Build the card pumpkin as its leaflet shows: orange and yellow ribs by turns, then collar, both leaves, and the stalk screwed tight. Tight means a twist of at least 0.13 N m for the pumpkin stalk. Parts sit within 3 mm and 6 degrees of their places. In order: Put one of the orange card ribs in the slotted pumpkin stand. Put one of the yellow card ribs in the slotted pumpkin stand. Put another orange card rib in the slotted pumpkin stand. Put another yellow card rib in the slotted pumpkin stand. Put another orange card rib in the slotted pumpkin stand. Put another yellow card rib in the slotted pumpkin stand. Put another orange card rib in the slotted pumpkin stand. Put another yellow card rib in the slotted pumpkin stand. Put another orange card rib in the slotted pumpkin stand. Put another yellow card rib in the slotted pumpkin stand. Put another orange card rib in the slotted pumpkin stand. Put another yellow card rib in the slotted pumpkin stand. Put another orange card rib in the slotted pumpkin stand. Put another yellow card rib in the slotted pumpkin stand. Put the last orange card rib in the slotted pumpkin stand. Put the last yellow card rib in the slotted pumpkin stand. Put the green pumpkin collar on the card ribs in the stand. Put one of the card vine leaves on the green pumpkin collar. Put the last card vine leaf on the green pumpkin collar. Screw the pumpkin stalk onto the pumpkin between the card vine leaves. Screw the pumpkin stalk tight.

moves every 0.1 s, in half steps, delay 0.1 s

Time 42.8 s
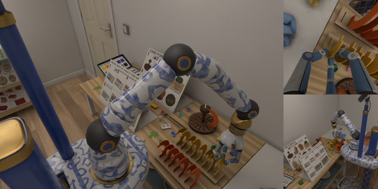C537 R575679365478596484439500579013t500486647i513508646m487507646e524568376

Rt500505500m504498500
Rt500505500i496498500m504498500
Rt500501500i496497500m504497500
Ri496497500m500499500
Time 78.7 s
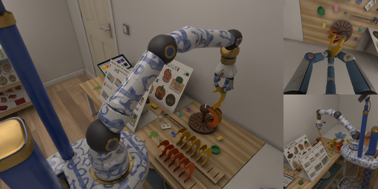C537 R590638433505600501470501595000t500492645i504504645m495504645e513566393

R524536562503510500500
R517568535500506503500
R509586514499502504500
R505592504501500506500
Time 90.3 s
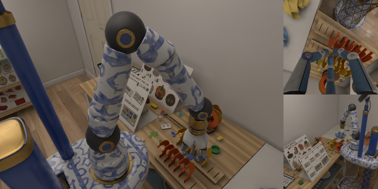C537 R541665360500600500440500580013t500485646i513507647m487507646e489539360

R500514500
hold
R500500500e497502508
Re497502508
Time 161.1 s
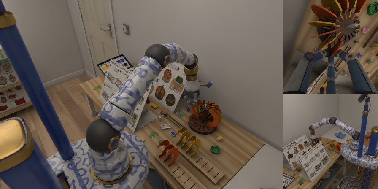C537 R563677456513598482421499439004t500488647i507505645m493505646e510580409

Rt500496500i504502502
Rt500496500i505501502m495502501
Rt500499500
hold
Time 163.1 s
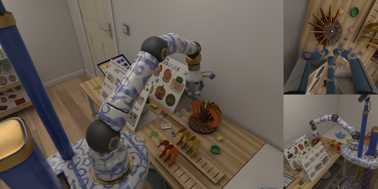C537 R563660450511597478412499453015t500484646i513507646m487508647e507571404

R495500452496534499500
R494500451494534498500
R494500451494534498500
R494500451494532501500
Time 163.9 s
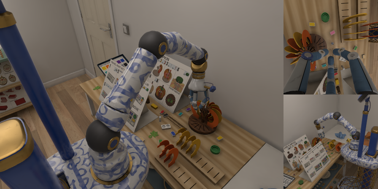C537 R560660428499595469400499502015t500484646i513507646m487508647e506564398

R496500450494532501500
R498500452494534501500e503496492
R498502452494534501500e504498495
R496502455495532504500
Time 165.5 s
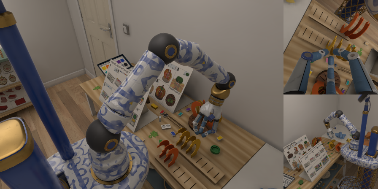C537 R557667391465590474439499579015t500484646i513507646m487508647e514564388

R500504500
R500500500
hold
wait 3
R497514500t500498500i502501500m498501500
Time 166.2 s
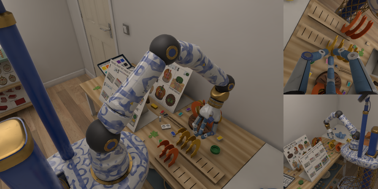C537 R557669391465590474439500579015t500484646i513507646m487508647e515564388

R493528500500502500500
R494534498
R498532496
R500528497
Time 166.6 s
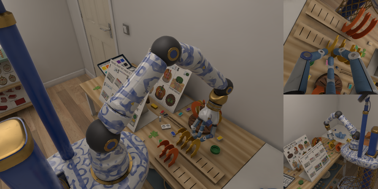C537 R556674391465590474440500580018t500483647i515508646m485509647e516566389

R498524499
R500514500e503510510
R501508498
hold
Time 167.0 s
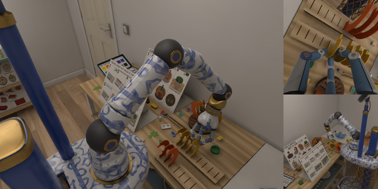C537 R556679391465590474440499580019t500483647i515508646m485509647e518569390

hold
hold
hold
Rt500505500i496498500m504497500
hold
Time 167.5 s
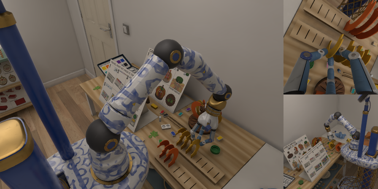C537 R556680391465590474440500580019t500483647i515508646m485509647e518569391

Rt500505500i496498500m505497500
Rt500505500i496498500m505497500
Rt500505500i496498500m505497500
Rt500505500i496498500m505497500
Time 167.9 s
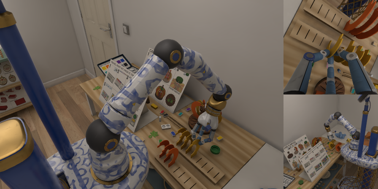C537 R556680391465590474440500580007t500489647i511506647m490506647e518569391

Rt500499500i495497500m501500499
Ri495497500
Rt500499499i495496499
Rt500515493i486491490m516490490
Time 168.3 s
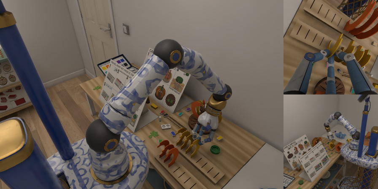C537 R556680391465590474440500580004t500488647i507505648m492505647e518569391

Rt500526485i475485477m529483478
R500496500t500533477i467480465m536479465
R500492500t500531478
R498480499m534479466
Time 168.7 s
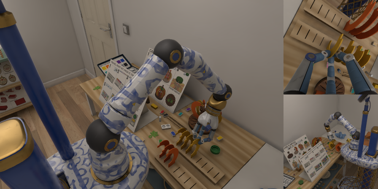C537 R556679391465590474440500580000t500492646i505504646m495504645e518569391

R497466498t500529479
R498448499
R504430498m533479467
R505416496
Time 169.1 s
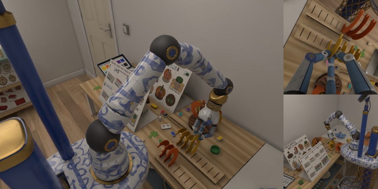C537 R556670391465590474440500580000t500492646i505504646m495504645e515565389

R504406498
R502404504499494502500
R499408514499486502500
R497428525499478502500
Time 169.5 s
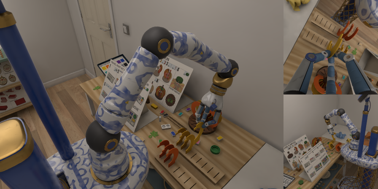C537 R556650391466590473437500578000t500492646i505504646m495504645e509557384

R497454535499470502500
R500474542500466500500e486500522
R501488543500464500500
R500494542500464500500
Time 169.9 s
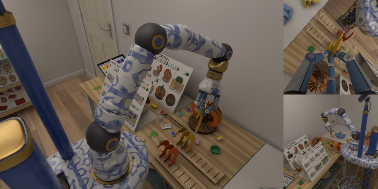C537 R556640399474590466421500561000t500492646i505504646m495504645e504554386

R498496540502464501500
R498498540500464500500
R498498540500464500500
R498496540500464500500
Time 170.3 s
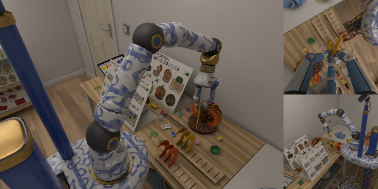C537 R556640408484590460407499537000t500492646i505504646m495504645e502555390

R499496539501466498500
R499498539503466500500
R499498539502464501500
R502498538500464500500
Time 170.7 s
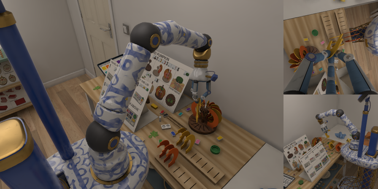C537 R556639417495591458401499511000t500492646i505504646m495504645e500556392

R502498538501464498500
R499496539501464498500
R496494539501464498500
R497496538500466500500
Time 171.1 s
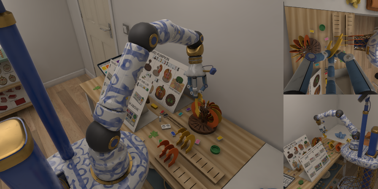C537 R557638425507591458401500483000t500492646i505504646m496504645e498556395

R500498537502466501500
R504498535502464501500
R504496535501464498500
R502498538501464498500
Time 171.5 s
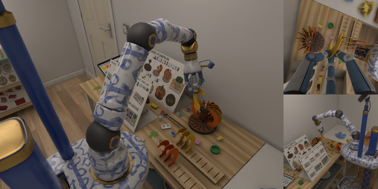C537 R557638434517591462410499457000t500492646i505504646m496504645e497557396

R502498538502464501500
R500498537502464501500
R500498537500464500500
R500500537500466500500
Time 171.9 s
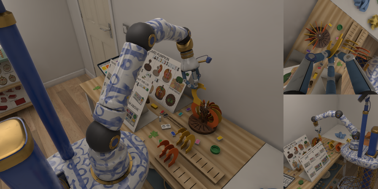C537 R557637442526591469425499434000t500492646i505504646m496504645e496557398

R501506536503466500500
R499524532503468500500
R500550524500474500500e498512516
R500576517500482500500
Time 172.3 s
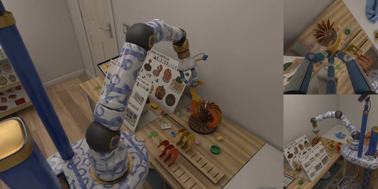C537 R557641450533591476443499418000t500492646i505504646m496504645e496558399

R500592507
R501594498501498498500
R504586498500500497500
R506572499498500496500
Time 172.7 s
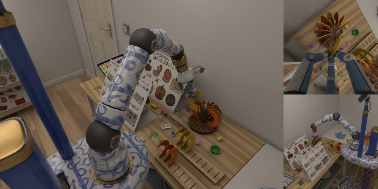C537 R558661452535591478448499414000t500492646i505504646m496504645e498564404

R504558501499500494500
R503544500499500494500
R500528500
R500516500
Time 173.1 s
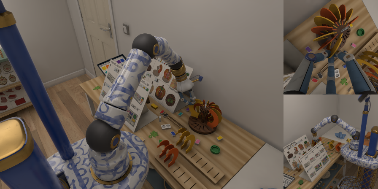C537 R559673452538589476448499415000t500492646i505504646m496504645e499570409

hold
R500500500
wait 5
R500502497503502500500
R499504494504504501500
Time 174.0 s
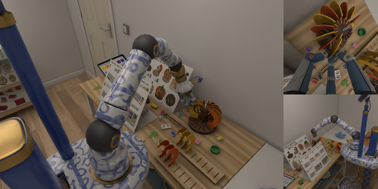C537 R559674452538589476448499414000t500492646i505504646m496504645e500571410

R501504496
hold
hold
hold
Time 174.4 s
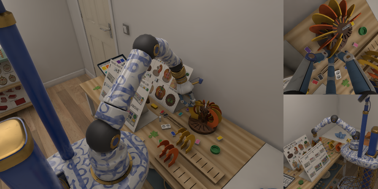C537 R559675451537590477447501415000t500492646i505504646m496504645e500571410

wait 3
R500500497
R500500497502502501500
R500502497
R500504500
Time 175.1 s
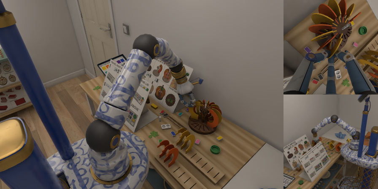C537 R559675451537590478446501416000t500492646i505504646m496504645e500571409

R499504502
R497504500
R498506499
R500508500
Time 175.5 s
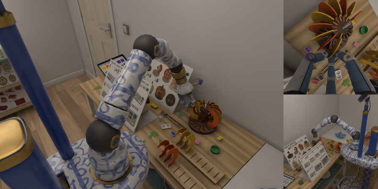C537 R558676451537590478446501416000t500492646i505503646m496504645e500571410

hold
hold
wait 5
Rt500516491i481489486m519488486
R498500499t500501500i499500500m501500500
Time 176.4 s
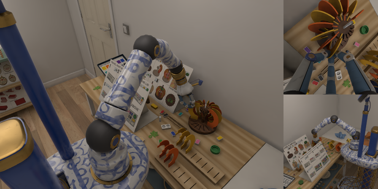C537 R558677451537590478446501416000t500492646i505504646m496504645e500572410

Rt500499500i501500500m499500500
Rt500499499i501500499m499500499
Rt500499499i501500499m499500499
Rt500498499i501501499m498501499
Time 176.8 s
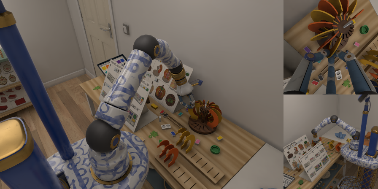C537 R558677451537590478446501416003t500489647i508505647m494506646e500572410

Rt500495500i505502500m495502501
Rt500495500i505502500m494502501
Rt500497500
hold
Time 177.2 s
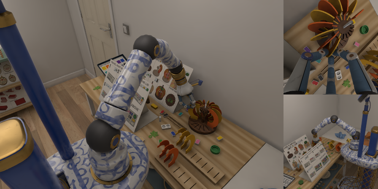C537 R558677451537590478446501416012t500484647i512507646m489507646e500572410

Rt500501500m498500500
hold
hold
R500498497
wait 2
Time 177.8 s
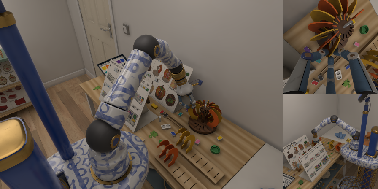C537 R558677451537590478446501416014t500485646i513507646m487507646e500571410

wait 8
R500496500
R498490499
R498476499
R498460499
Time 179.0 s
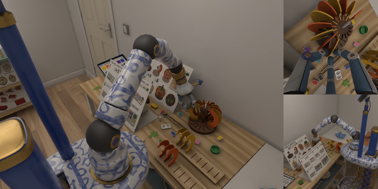C537 R558676450537590478446501416014t500485646i513507646m487508646e500571409

R501442498
R499430494500502500500
R493442483502514501500
R487464466503528502500
